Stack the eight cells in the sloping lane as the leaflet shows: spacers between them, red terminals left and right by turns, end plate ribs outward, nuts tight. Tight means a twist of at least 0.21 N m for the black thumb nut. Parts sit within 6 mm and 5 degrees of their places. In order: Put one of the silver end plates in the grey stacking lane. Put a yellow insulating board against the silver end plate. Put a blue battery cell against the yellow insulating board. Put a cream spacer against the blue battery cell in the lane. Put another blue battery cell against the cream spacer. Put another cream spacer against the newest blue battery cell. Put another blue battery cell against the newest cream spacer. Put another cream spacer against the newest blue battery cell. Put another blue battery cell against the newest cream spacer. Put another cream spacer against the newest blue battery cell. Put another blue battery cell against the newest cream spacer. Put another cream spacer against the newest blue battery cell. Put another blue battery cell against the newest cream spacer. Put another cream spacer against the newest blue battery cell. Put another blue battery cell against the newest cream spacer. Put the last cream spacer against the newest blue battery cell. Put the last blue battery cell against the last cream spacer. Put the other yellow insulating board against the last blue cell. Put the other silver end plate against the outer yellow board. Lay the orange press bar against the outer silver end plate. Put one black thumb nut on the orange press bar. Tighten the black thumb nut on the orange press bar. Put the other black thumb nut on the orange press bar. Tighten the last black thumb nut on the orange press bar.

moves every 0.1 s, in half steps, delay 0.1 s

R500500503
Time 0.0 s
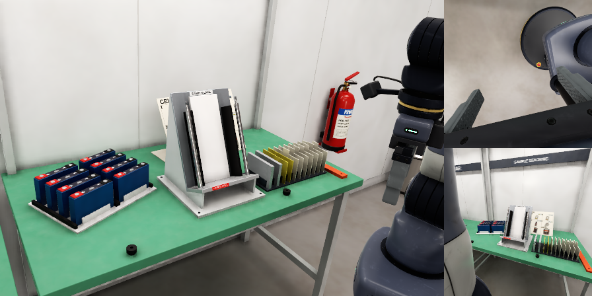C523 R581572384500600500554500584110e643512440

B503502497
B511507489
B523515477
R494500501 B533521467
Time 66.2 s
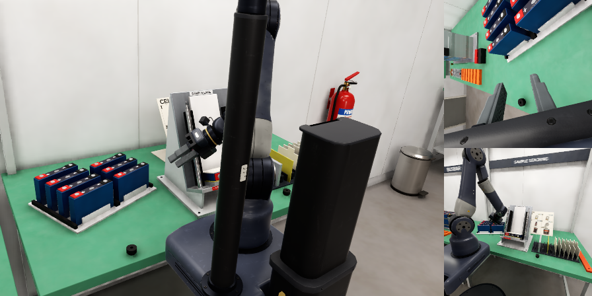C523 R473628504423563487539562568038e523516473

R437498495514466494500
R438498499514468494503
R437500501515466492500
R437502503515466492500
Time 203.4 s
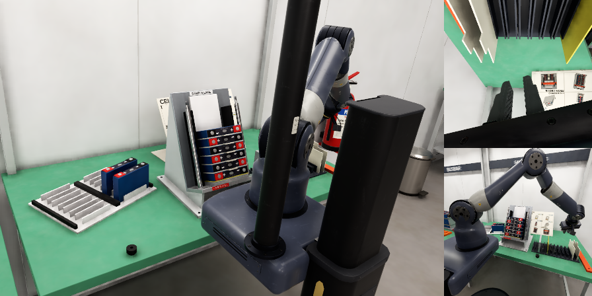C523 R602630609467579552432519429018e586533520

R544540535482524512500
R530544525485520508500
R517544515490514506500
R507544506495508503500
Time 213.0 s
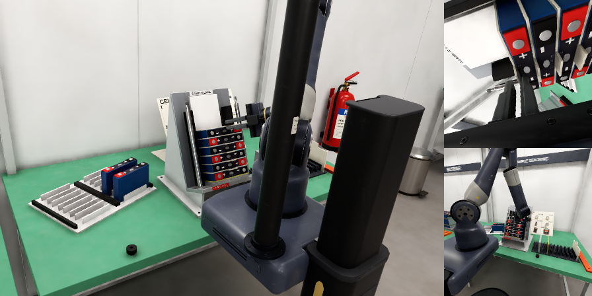C523 R515607542412536531524590464010e560505502

R513488477
R508492486
R504496493
hold
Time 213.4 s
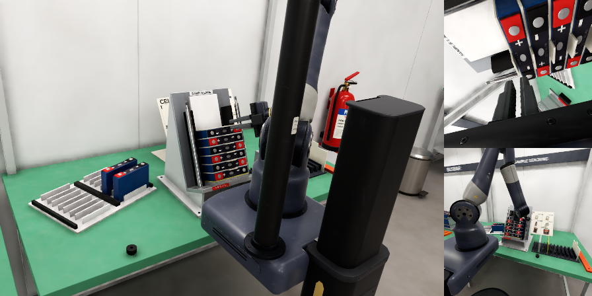C523 R518605538412536531524590464010e562503497

hold
hold
R499498498497498495500
R496496493495496488500
R490494483493496481500
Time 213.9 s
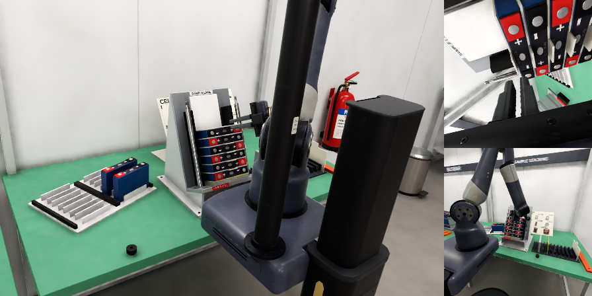C523 R518605538413539529527589463010e561502496

R482494476489494474503
R469496471488494470500
R457500467488494468512
R447506467488494468500
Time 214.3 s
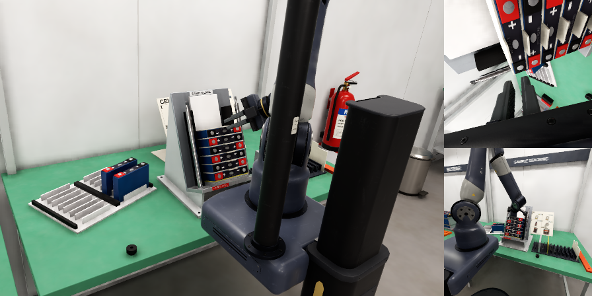C523 R513604532421557522545579458017e554496483

R439510466488494468507
R430514468490496470500
R423516470489496472507
R427518478492496477500
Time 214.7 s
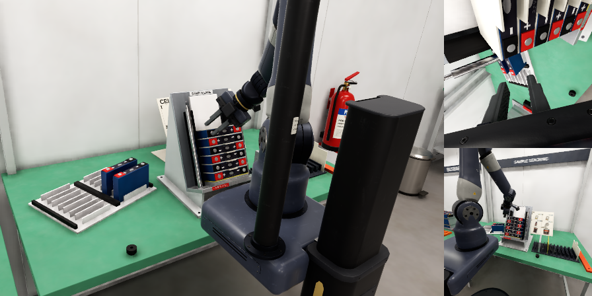C523 R499607525436576514564562455033e545492471

R430522483493496479506
R435524486493498479500
R438524491493498481500
R437526495495498482500
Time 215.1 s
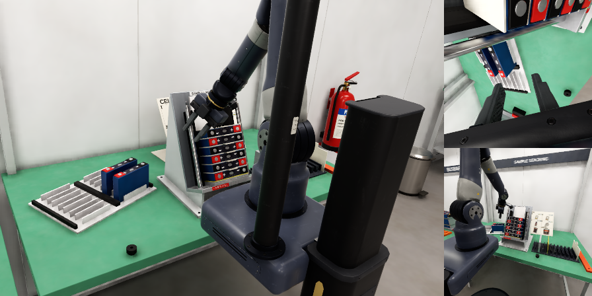C523 R483611522450586509574548453042e538493472

R442530500495500482500
R443534503495500482500
R440538508495500482506
R437542511495502482500
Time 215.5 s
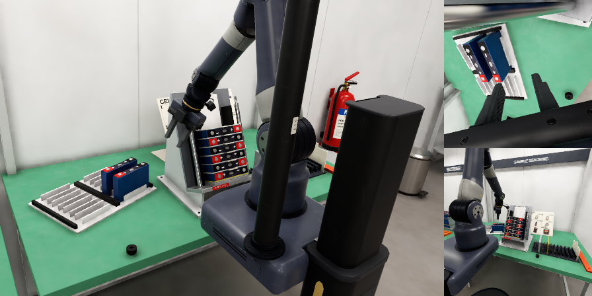C523 R470619522463593505581535452042e527497479

R434544515495502480500
R433548519496502478497
R434550521498504479500
R435554524497506481500
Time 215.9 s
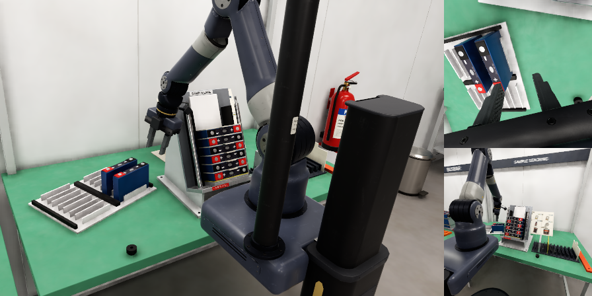C523 R455629525478598502584520450045e511505487

R435552526497504481500
R439550527498504479500
R444542524499504481500
R455532519500504485500
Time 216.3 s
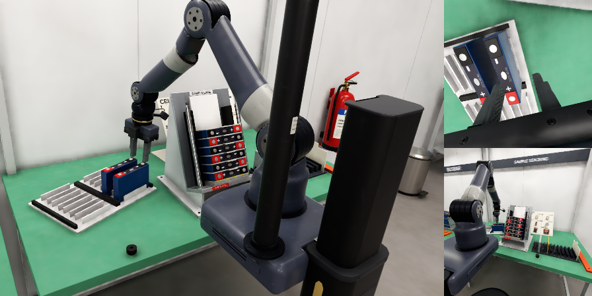C523 R441640531494600500585505447045e494520494

R472520513498502491500
R488510505499502496500
hold
hold
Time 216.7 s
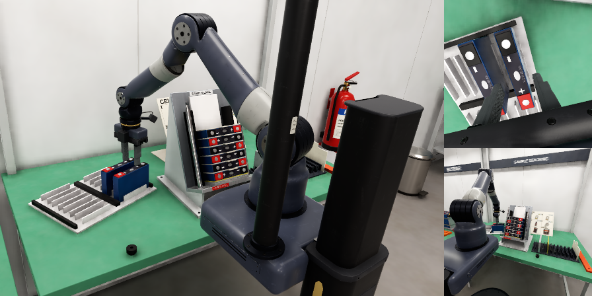C523 R436645533501600500584499446045e487529497

R502498501
R502500501
R502510501
R502520501
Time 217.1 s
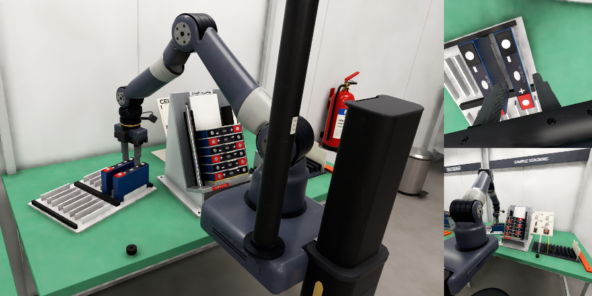C523 R435645533500600500584500446045e487529497

R502532501
R499540502
R499542502
R502536501
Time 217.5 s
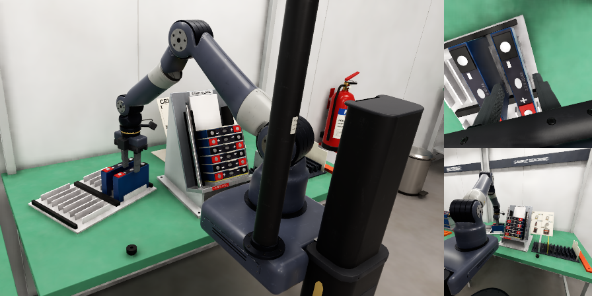C523 R435653534500600500584500445045e484533499

R504526499
R502518499
hold
hold
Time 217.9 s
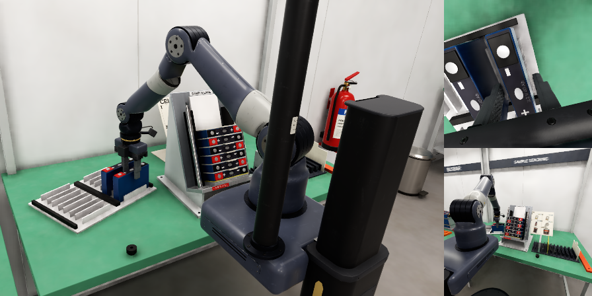C523 R435658534500600500584500445045e482538500

R502498501500498500460
R502498501500498500460
R502498499500500500460
hold
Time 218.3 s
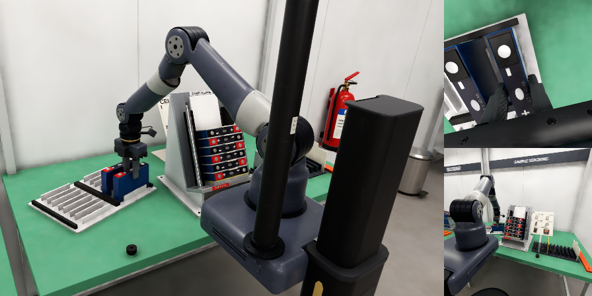C523 R435658534500600500584499446028e482538500

hold
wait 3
R502490501
R502478501
R502456501
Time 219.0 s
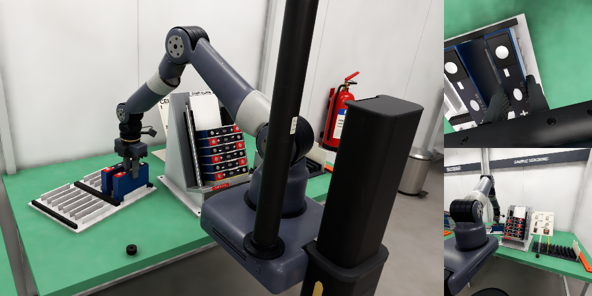C523 R435658534501600500584499446027e482538500

R502440501501500502500
R502428501
R504430499499500504500
R509434496499500512500
